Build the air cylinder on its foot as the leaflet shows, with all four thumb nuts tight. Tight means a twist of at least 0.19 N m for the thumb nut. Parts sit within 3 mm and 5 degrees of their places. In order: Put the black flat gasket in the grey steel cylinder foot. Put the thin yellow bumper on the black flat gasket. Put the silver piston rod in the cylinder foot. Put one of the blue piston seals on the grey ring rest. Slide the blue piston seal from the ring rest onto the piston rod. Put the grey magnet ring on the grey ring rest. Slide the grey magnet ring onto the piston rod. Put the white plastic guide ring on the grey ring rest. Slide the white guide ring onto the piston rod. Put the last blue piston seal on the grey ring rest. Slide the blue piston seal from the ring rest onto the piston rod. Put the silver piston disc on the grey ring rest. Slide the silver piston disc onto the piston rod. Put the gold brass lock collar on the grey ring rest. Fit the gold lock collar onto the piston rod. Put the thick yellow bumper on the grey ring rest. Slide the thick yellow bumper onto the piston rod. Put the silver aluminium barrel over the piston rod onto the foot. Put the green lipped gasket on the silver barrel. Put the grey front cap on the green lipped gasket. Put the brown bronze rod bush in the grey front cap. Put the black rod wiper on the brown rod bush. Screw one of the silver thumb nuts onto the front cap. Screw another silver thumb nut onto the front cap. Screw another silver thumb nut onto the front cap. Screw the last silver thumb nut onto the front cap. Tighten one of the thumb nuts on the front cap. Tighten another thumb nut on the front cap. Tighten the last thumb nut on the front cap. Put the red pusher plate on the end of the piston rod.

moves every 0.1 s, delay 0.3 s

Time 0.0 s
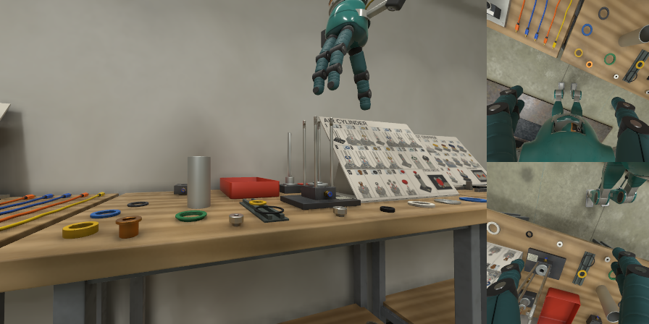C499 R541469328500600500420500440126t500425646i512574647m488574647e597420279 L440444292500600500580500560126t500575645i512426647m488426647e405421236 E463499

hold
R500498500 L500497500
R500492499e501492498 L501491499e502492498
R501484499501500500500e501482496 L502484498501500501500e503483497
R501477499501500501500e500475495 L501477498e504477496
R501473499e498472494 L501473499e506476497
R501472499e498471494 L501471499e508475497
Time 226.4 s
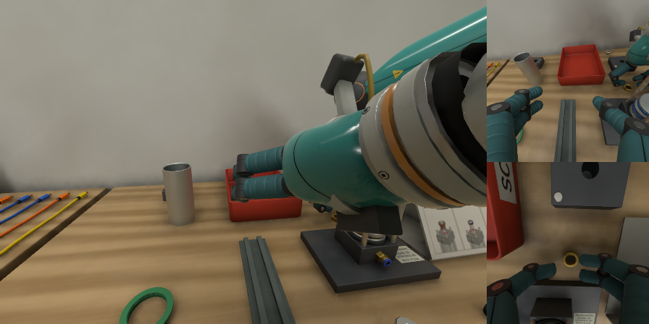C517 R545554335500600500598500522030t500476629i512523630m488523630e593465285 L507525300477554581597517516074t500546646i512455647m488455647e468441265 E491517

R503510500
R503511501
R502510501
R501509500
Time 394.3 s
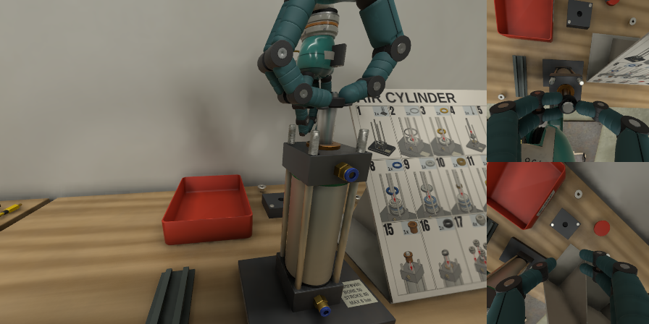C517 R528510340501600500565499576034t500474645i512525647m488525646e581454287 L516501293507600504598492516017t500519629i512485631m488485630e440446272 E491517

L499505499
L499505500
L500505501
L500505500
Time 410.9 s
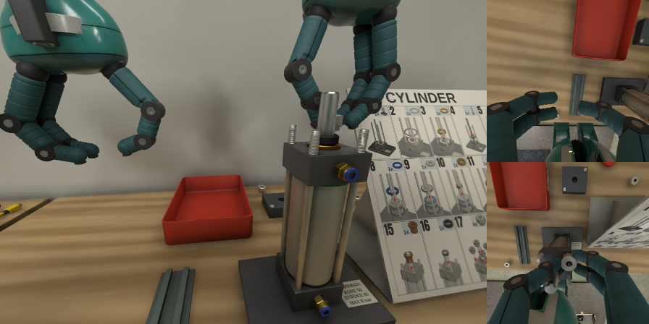C517 R520502300500600500598500520015t500483645i512515647m488515646e589431274 L458514297507600504598492517027t500522629i512479631m488479630e390456256 E491517

R500500500t500508497m500496499
R501497500t500509497i500493498
hold
hold
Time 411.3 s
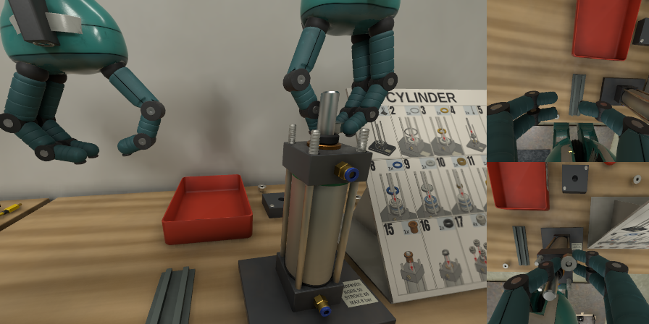C517 R520504300500600500598500520014t500483645i512515646m488515646e589430275 L458514297507600504598492517027t500522629i512479631m488479630e390456256 E491517

Ri500494498
hold
hold
R501497500500510500500
R501497500500525500500t500508497i500495498m500497499
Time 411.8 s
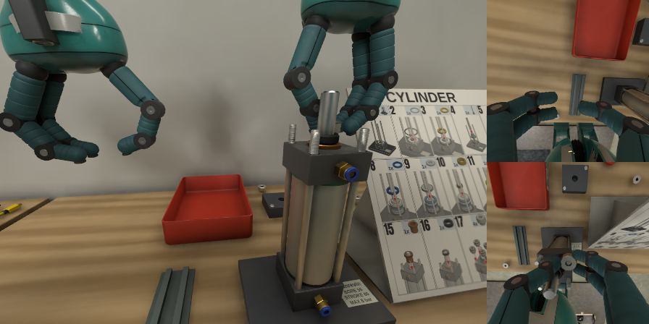C517 R520504300500600500598500520015t500483646i512515647m488515646e589430274 L458514297507600504598492517027t500522629i512479631m488479630e390456256 E491517

R501499500500534500500t500509497i500494498m500496499
R501500500500536499500
R501500500500537499500
R500500501500537500500e496491496
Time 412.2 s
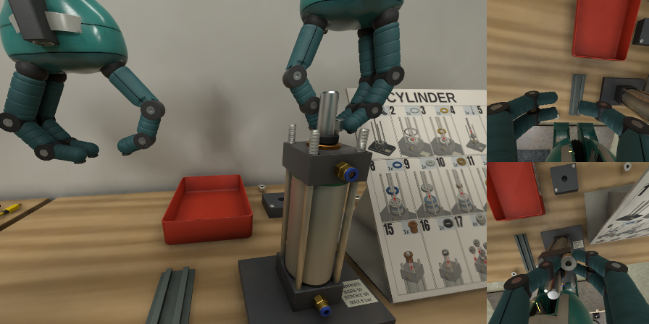C517 R520503300500600500599500490014t500483646i512515647m488515646e589429274 L458514297507600504598492517027t500522629i512479631m488479630e390456256 E491517

R500499501500537500500
R501499500501536500500
R501499500501527500500 L500500500
R500500500500512500500
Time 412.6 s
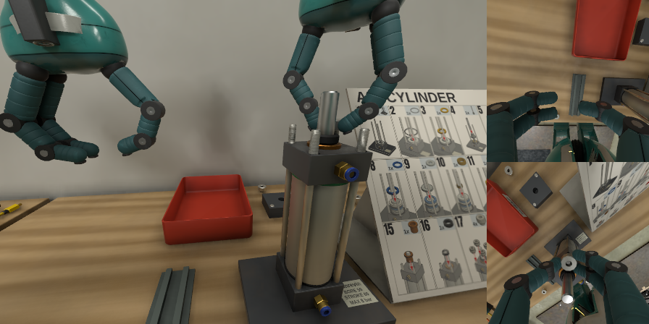C517 R520503301500600499579500439014t500483646i512515647m488515646e587426272 L458514297507600504598492517027t500522629i512479631m488479630e390456256 E491517

R500500500
Rt500508497m500496499
Rt500506498i500496499m500497499
hold
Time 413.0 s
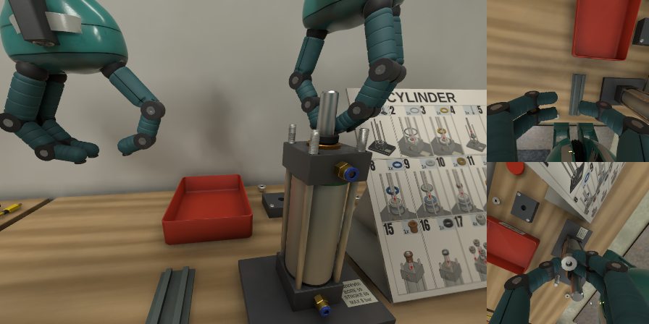C517 R520503301500600500562500422014t500483646i512515647m488515646e586425272 L458514297507600504598492517027t500522629i512479631m488479630e390456256 E491517

hold
R501499499
hold
hold
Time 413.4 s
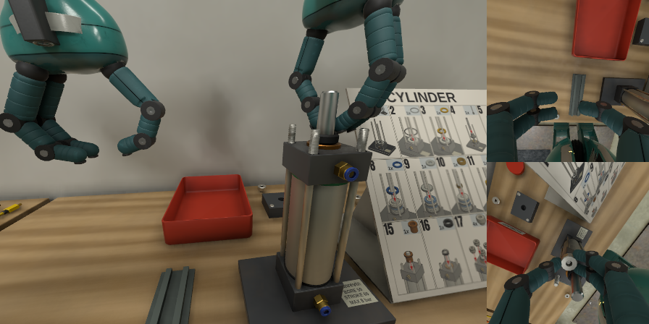C517 R520503301500600500562500422015t500483646i512515647m488515646e586425272 L458514297507600504598492517027t500522629i512479631m488479630e390456256 E491517

Rt500508497i500495498
R500500500500499500500t500504498i500497499m500498499
R501500499500497500500t500499500i500501500m500501500
R502501498500492500500t500498500i500502500m500502500
R503502496500489500500t500497500i500503500m500503500
R506503493500487500500t500497500i500504500m500504500
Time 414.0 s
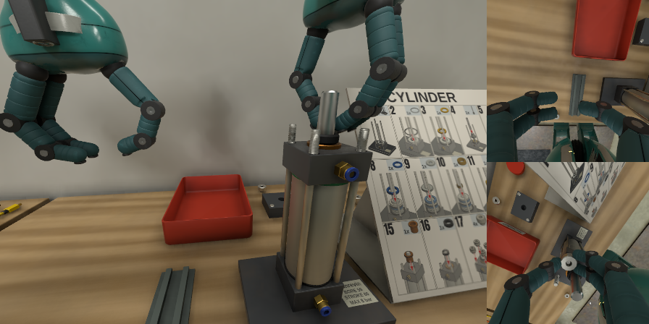C517 R520503301500600500563500423015t500483646i512515647m488515646e587425272 L458514297507600504598492517027t500522629i512479631m488479630e390456256 E491517

R510503491500487499500t500494499i500510500m500509500
R513502487499489499500t500486499i500516500m500516501
R514502485499492500500t500481497i500522499m500523500
R514502486t500477496i500525499m500526500
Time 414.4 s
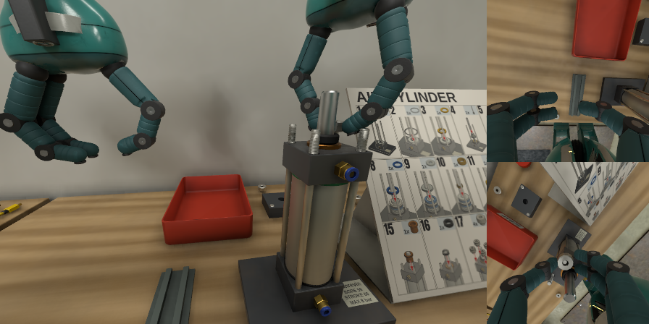C517 R522503299500600501575501434028t500473647i512519647m488519646e590426271 L458514297507600504598492517027t500522629i512479631m488479630e390456256 E491517

R512501490t500475496i500526500m500526500
R509500499t500481497i500518500
R507499507t500488498e503499497
R508500509t500503502
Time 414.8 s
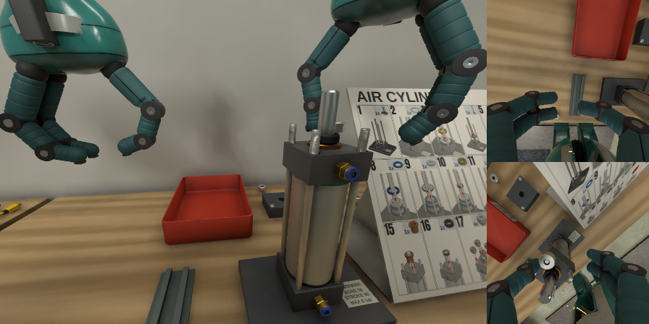C517 R527504294500600500581500441084t500443644i512544647m488545647e596427268 L458514297507600504598492517027t500522629i512479631m488479630e390456256 E491517

R510500507t500510504
R513501502
R514499498t500506502
R512499493
